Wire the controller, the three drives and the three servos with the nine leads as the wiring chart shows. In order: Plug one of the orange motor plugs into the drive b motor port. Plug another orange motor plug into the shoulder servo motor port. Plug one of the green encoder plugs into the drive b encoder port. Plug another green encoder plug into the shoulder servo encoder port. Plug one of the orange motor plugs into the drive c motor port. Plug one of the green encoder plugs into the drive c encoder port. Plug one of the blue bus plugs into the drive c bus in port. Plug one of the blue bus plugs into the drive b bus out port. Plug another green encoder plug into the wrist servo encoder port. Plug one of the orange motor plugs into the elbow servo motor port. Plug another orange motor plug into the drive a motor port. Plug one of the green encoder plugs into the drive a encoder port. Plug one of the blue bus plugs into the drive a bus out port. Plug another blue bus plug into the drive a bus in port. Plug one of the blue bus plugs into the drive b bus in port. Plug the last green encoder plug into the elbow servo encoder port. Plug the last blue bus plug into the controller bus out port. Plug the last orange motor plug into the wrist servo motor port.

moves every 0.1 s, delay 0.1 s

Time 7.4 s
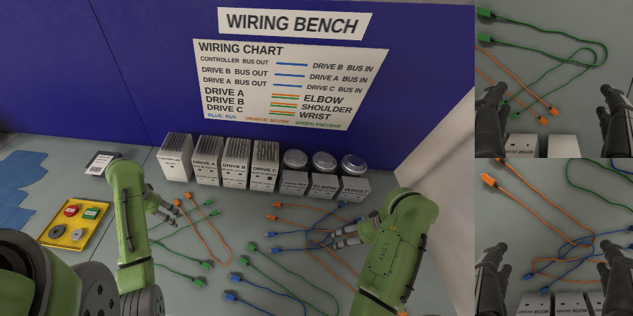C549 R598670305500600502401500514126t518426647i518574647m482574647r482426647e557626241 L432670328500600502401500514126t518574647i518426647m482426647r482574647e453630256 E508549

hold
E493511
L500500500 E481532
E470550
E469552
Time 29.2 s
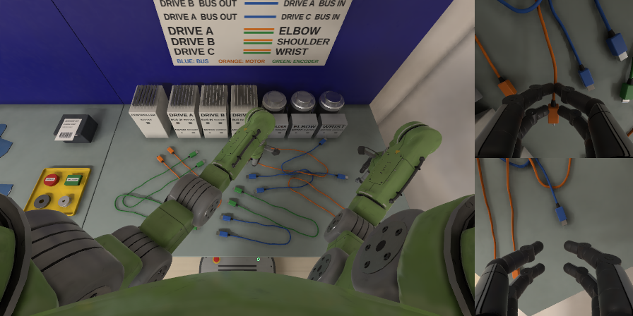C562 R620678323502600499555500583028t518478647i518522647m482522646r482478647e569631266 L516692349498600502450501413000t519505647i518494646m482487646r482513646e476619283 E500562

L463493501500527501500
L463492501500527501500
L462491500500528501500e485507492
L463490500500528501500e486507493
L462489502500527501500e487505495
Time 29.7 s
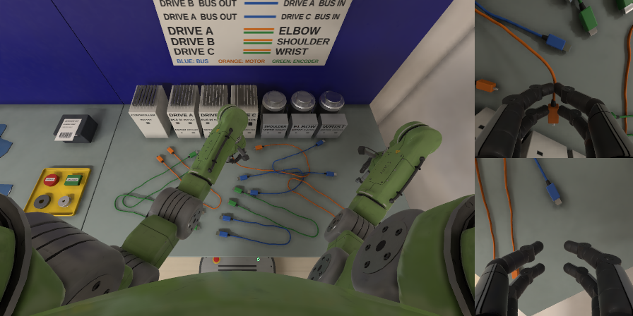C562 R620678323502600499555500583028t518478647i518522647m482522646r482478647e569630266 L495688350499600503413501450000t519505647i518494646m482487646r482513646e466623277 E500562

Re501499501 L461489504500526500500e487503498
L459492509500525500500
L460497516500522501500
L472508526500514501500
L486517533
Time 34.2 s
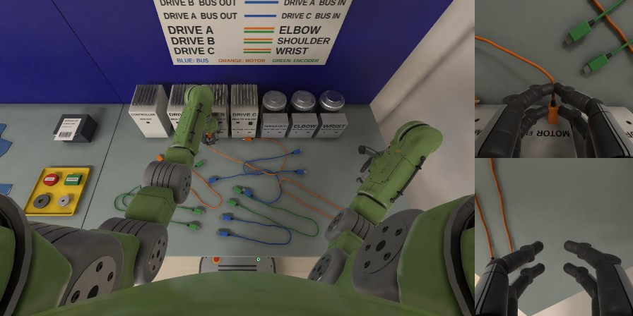C562 R620677323502600499555500583028t518478647i518522647m482522646r482478647e569630266 L471690373500600502400500501000t519505647i518494646m482486646r482512645e460620295 E500562

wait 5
Lt500467477r500459472
Lt500476484i500533477m500534479r500467480
Lt500497495i500509493m500513494r500488494
Lt500514499i500487500m500495500r500507501
Lt500517500i500482501m500491501r500510501
Lt500518501i500481502m500490501r500511502
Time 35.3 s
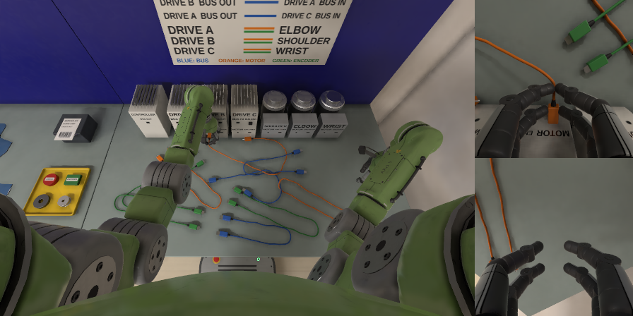C562 R620677323502600499555500583028t518478647i518522647m482522646r482478647e569630266 L471690372500600502400500501004t519511645i518491645m482484646r482515646e460620295 E500562

Lt500508501i500489501r500507501
Lt500501500i500497500m500498500r500502500
R498499499 L499498498i500501500
R487499504500496500500 L500492496
R474499511500491499500 L500485492
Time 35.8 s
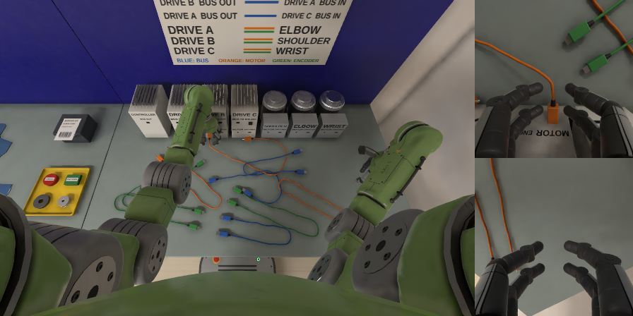C562 R619677323502600499555500584028t518478647i518522647m482522646r482478647e569630266 L471690372500600502400500501030t519523647i518477647m482477647r482523647e460620294 E500562

R463500516500486499500 L498479478
R457500518499481499500 L496476462
R455500518499478499500 L488481452
R457500518500477499500 L479488450
R459500518501476499500 L473494452
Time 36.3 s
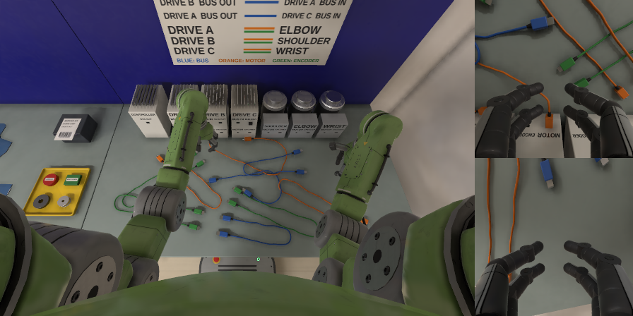C562 R601677332505600498529500596028t518478647i518522647m482522646r482478647e562631265 L469680358500600503400500501029t519522647i518478647m482477647r482523646e458623279 E500562

R460500518501475499500 L469497454
R461501517500475499500 L468498455
R463501517500474499500 L469498456
R464500516501474499500 L476498466
R463500515501474499500 L485499479
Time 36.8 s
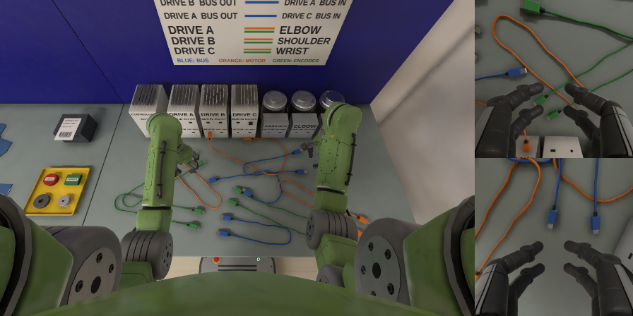C562 R577678343508600501477500597028t518478647i518522647m482522646r482478647e557631268 L452677332500600503400500501029t519522647i518478647m482477647r482523646e453626255 E500562

R464500515501474499500 L493500490
R464501516501474500500
R464501517501474500500 L499500499
R464500516501474499500
R464499515502474499500
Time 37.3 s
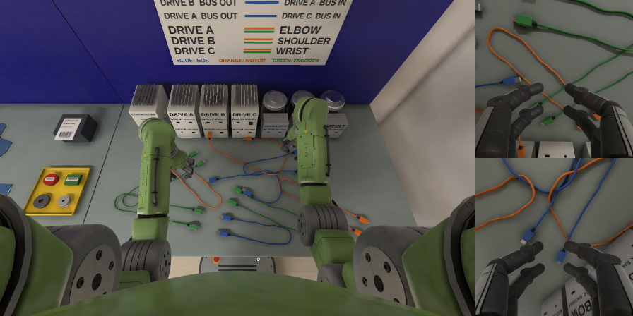C562 R557679352508599506433501574028t518478647i518522647m482522646r482478647e552630271 L449677328500600502400500501029t519522647i518478647m482477647r482523646e453626250 E500562

R463500515502474500500
R462500516502475500500
R461500517502475500500e489493513
R460500518502476500500e488491515 Le500503500
R459501519502477500500
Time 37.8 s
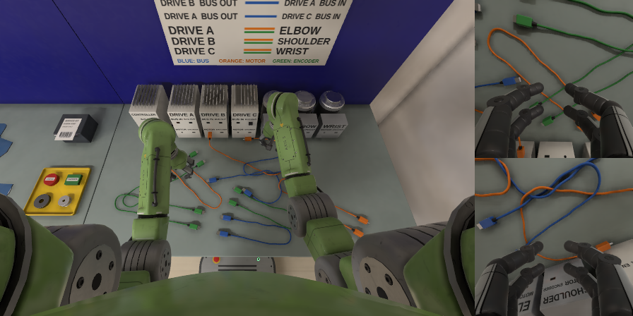C562 R539679361506599512408501539028t518478647i518522647m482522646r482478647e547629278 L449677328500600502400500501029t519522647i518478647m482477647r482523646e453626251 E500562

R458502519502479501500
R457502519502481501500
R467503514502486501500
R480503508501492501500
R492502503
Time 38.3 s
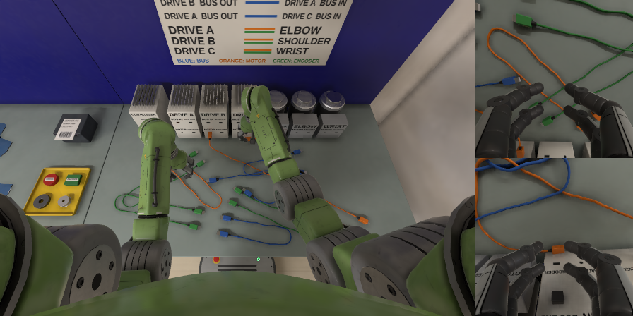C562 R517681371501599515400500503028t518478647i518522647m482522646r482478647e539624287 L449677328500600502400500501029t519522647i518478647m482477647r482523646e453626250 E500562

hold
hold
hold
hold
hold
L501500499
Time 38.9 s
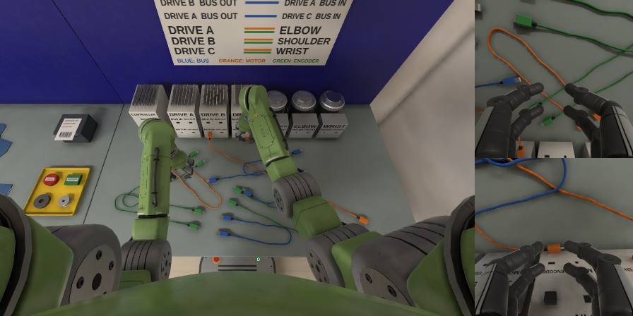C562 R514682372500599516400500500028t518478647i518522647m482522646r482478647e538624288 L449677328500600502400500501029t519522647i518478647m482477647r482523646e453626250 E500562

R501499499
hold
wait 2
R501505501501499500500t500506500i500495500m500496501r500505500
R501510502502499500500
R500514503503500500500t500506500i500495500m500496500r500505500
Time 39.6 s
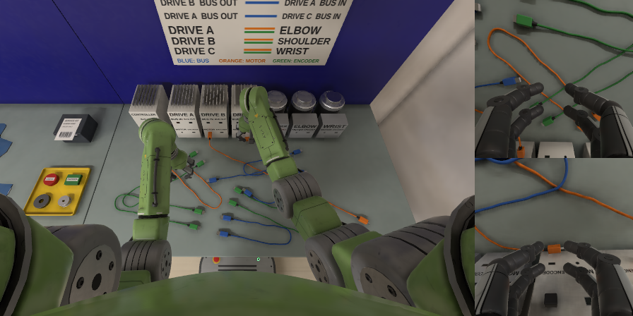C562 R515683372500599516400500500024t518481647i518521647m482521647r482480647e538624289 L450677328500600502400500501029t519522647i518478647m482477647r482523646e453626250 E500562

R500515504504500500500t500506500i500495500m500494500r500506500
R501516504504500500500t500506500i500495500m500494500r500506500
R500517503503500500500t500506500i500495500r500506500
R500517501502500500500t500506500i500495500m500494500r500506500
R500516500t500506500i500495500m500494500r500506500
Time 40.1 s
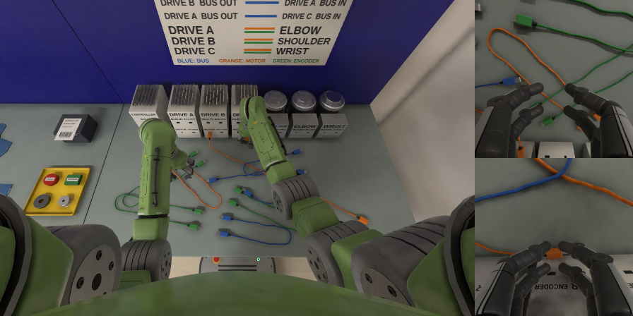C562 R514692375500598521400500500007t518490647i518513647m482513647r482488647e538627288 L450677328500600502400500501029t519522647i518478647m482477647r482523646e453626250 E500562

R501512500t500505500i500495500m500494500r500506500
R501507500501500500500i500495500m500494500r500506500
R501504499i500495500m500495500
R500504498t500504498i500495498m500495498r500505498
Rt500512494i500484492m500483491r500517491
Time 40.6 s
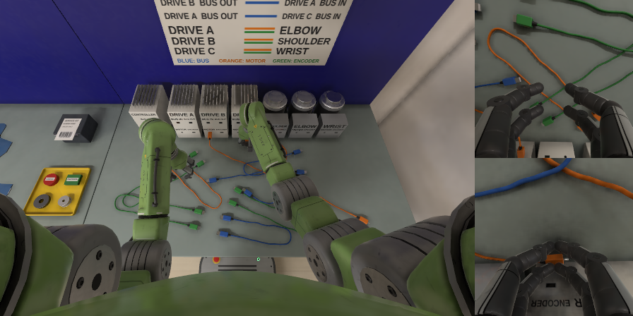C562 R515697376500597523400500500000t518495647i518509647m482507647r482494647e538628288 L450677328500600502400500501029t519522647i518478647m482477647r482523646e453626250 E500562

Rt500519489i500475485m500474484r500527484
Rt500531477i500458466m500457465r500543465
R501503498m500458466
Ri500458467
Rt500529479
hold
R501504497
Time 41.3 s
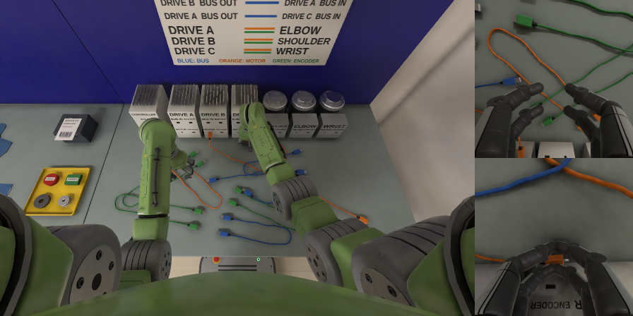C562 R515697376500597523400500500000t518498645i518507646m482505646r482496646e538628288 L450677328500600502400500501029t519522647i518478647m482477647r482523646e453626251 E500562

R501505497
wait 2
R501506496
R501507495
R502507494
R503506491r500541467
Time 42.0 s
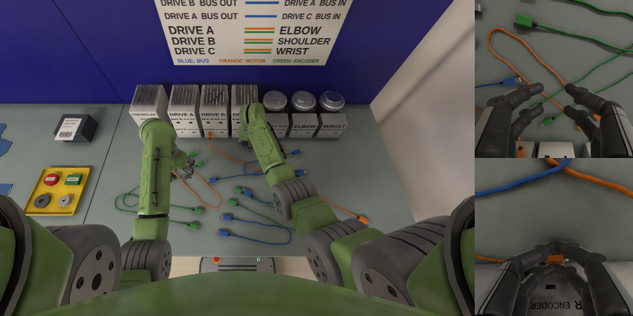C562 R515697376500597524400500500000t518498645i518507646m482505645r482496646e538628288 L450677328500600502400500501029t519522647i518478647m482477647r482523646e453626251 E500562

R504506487
R506506484
R507505483
R507504483 L501499499
R507501483m500459467
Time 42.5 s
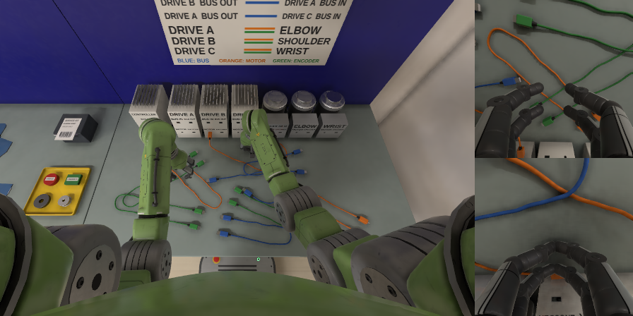C562 R517699369500597523400500500000t518498645i518507646m482505645r482496646e540631282 L450677328500600502400500501029t519522647i518478647m482477647r482523646e453626251 E500562

R507500482
R506500484
R505500488
hold
R501500498
